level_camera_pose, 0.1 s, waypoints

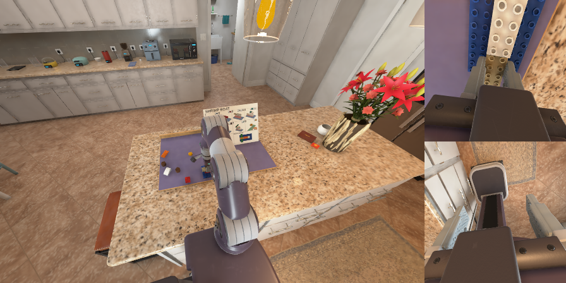R 406 523 -100, 0 100 0, 24 0 -97, 94. L -29 769 533, 0 100 0, 23 1 -97, 31. Base. Head 76 45. Camera 1743, 0 70 71, 100 0 0
R602631225500600500524500403094 L493692383500600500523501403031 B500500500 E500500

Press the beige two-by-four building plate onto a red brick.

L493696383500600500524500403000
